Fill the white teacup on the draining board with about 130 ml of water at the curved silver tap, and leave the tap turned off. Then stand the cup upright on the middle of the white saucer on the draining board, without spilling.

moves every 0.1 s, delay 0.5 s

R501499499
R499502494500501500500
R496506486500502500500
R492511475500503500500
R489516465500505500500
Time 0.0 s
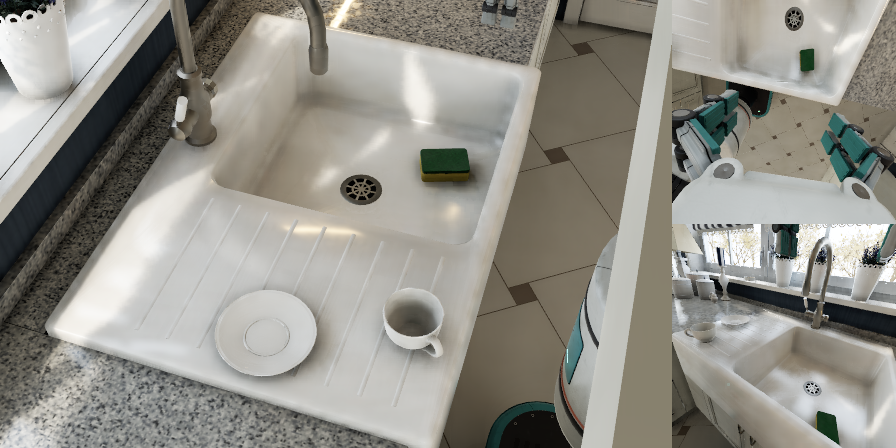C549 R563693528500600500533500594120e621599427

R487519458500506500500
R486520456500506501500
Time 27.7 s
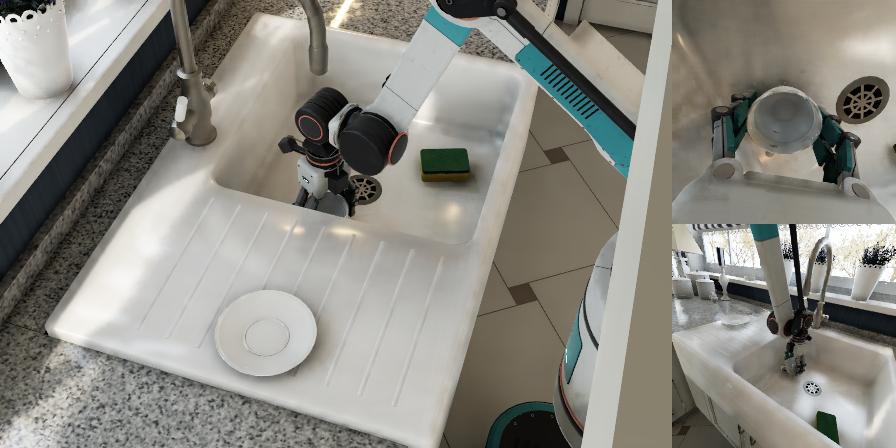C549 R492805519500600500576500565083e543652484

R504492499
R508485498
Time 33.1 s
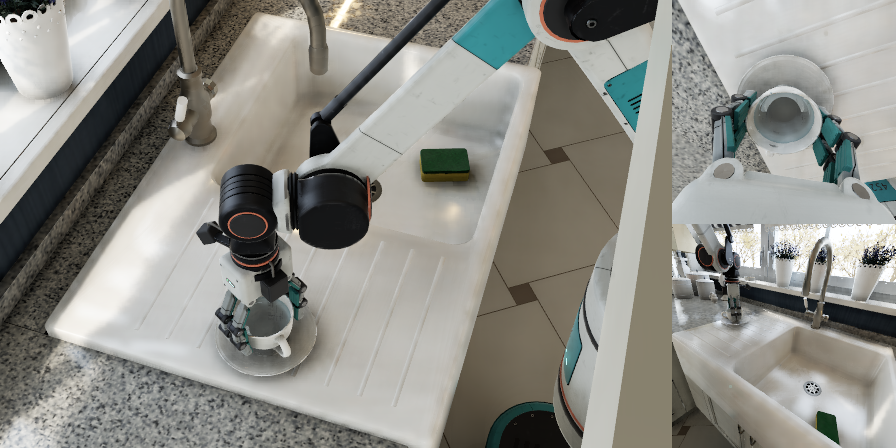C549 R470758428500600500576500565083e556619430

hold
hold
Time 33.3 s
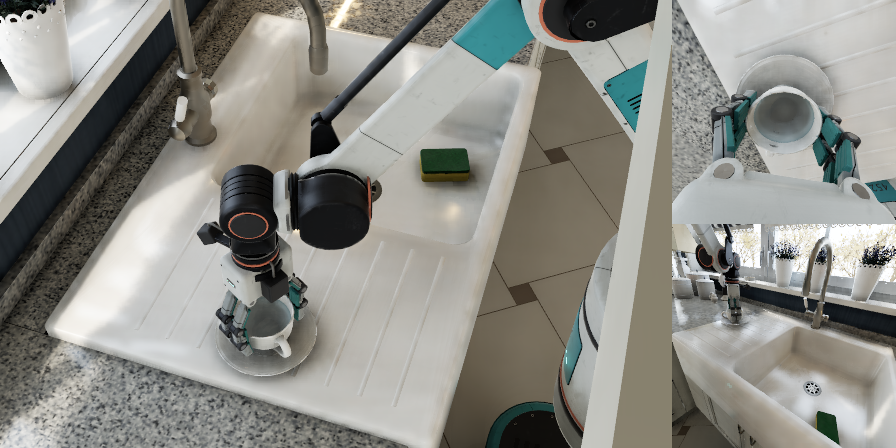C549 R471758428500600500576500565083e556619431

hold
hold
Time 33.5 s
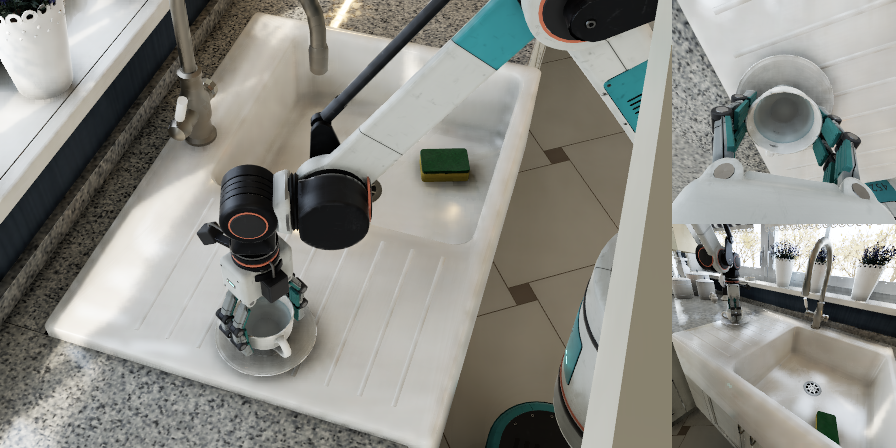C549 R471758428500600500576500565083e556619431

R501499501
R501498501
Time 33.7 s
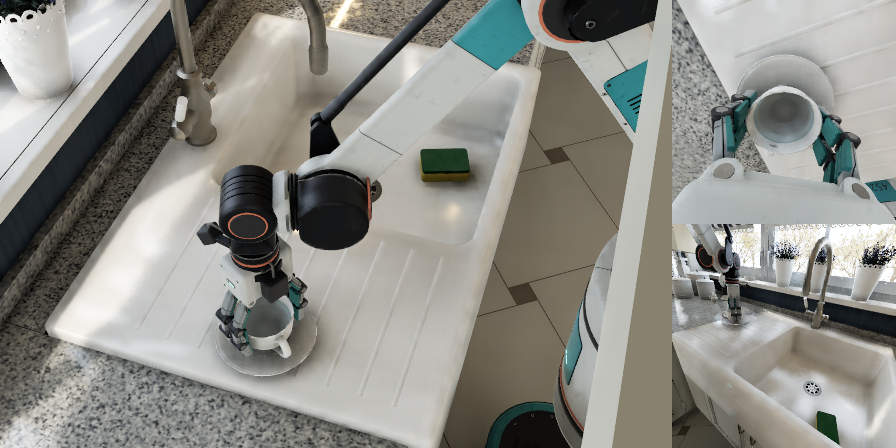C549 R471758428500600500576500565083e556619430

R501490501
R502480500
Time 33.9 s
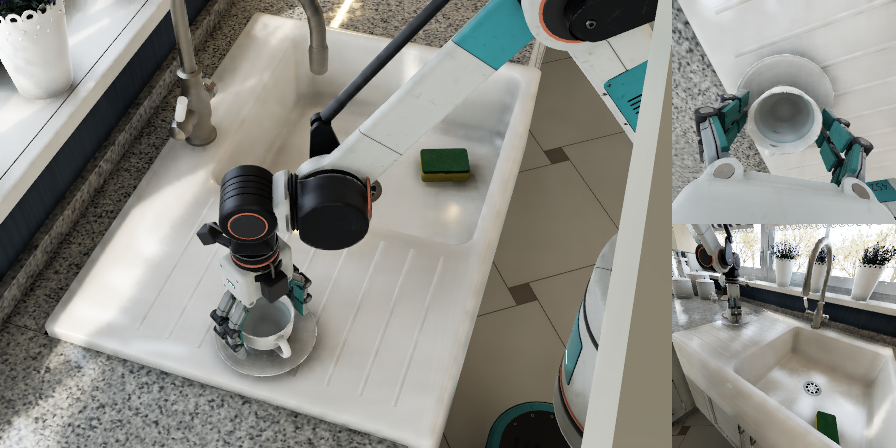C549 R471758428500600500576500565110e556619430

R504468500
R507459501
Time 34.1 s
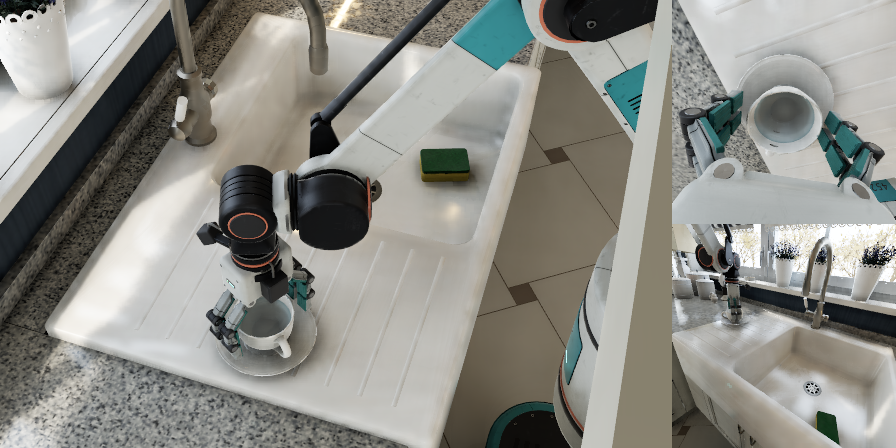C549 R471758428500600500576500565112e556619430

R516457502
R523459502
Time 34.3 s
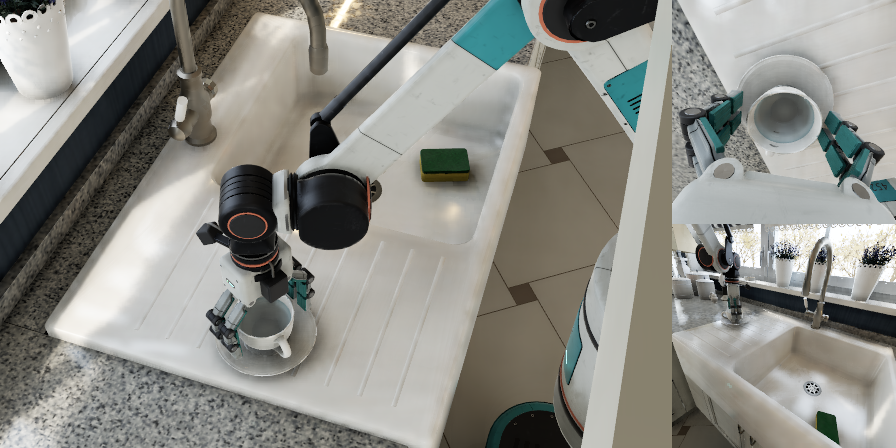C549 R470757428500600500576500565112e556619430

R526464502
R524471501
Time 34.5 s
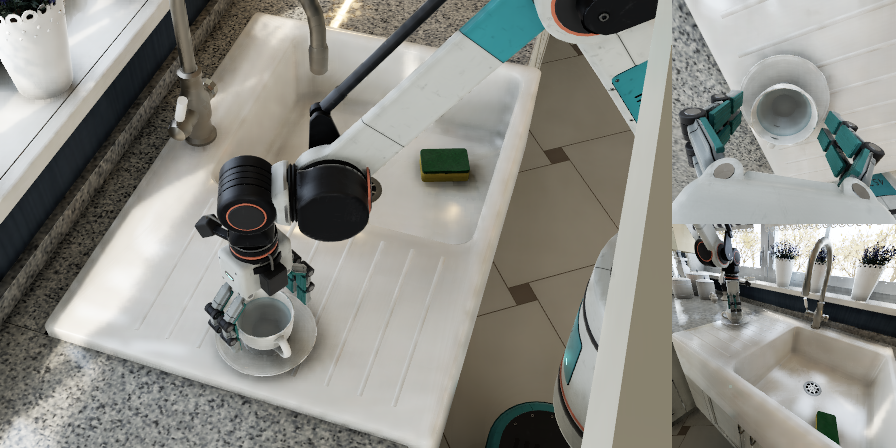C549 R471752428500600500576500565112e559617431

R518480501
R511488501
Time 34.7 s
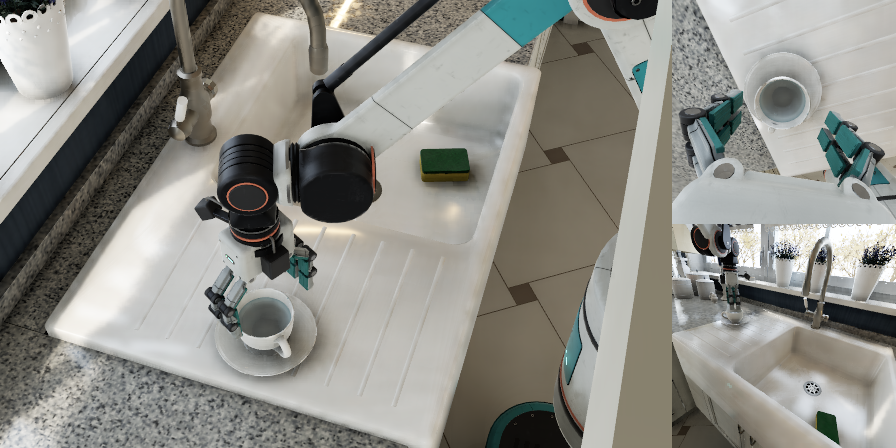C549 R472743428500600500576499565112e565613431

R505494501
R502497501
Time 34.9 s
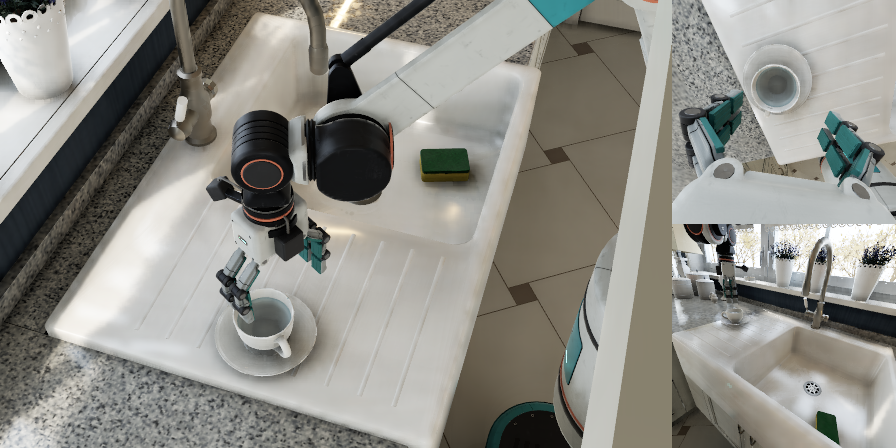C549 R478734428500600500576500565112e574609431

hold
hold
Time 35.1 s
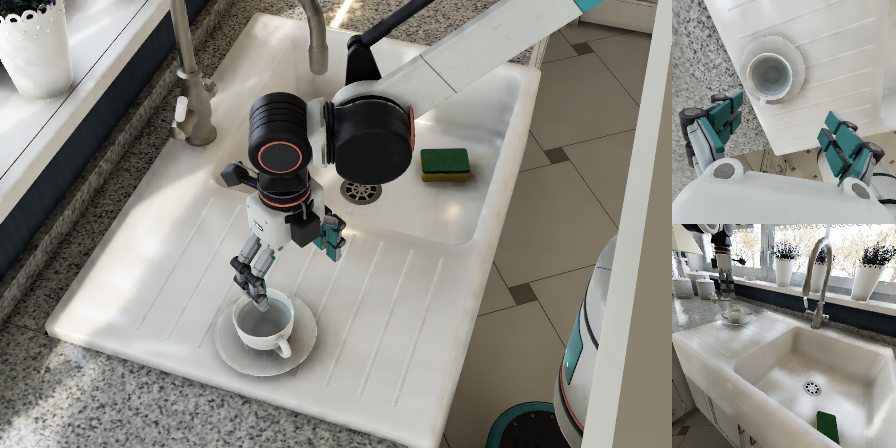C549 R483729428500600500576500565112e582605431

hold
hold
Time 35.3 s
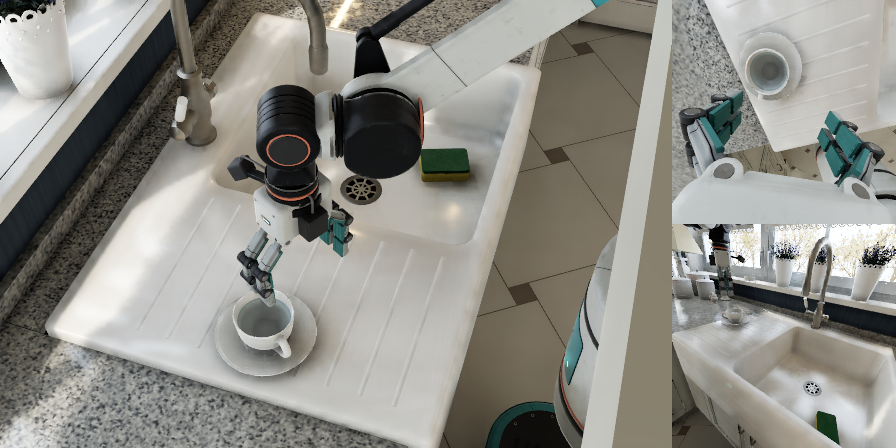C549 R484727428500600500576500565112e585604431

hold
hold
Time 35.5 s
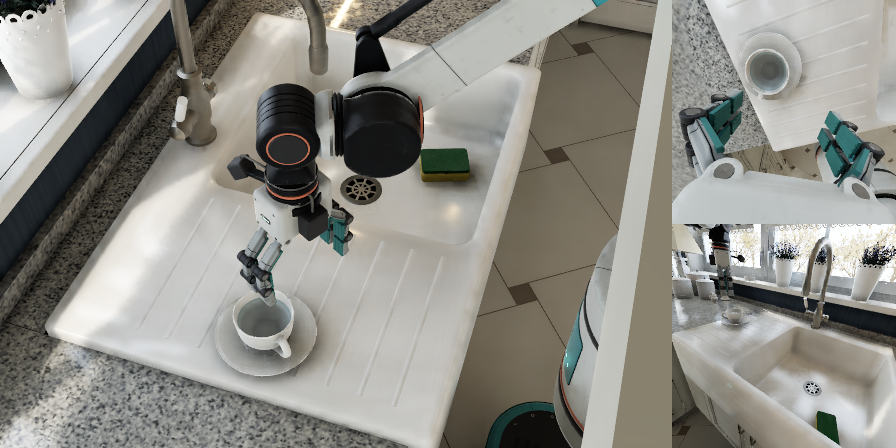C549 R484727428500600500576500565112e585604431

hold
hold
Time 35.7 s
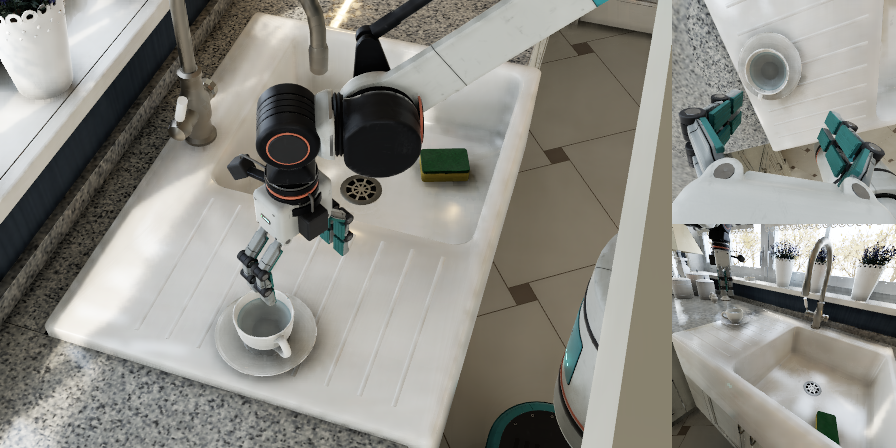C549 R484727428500600500576500565112e585604431

hold
hold
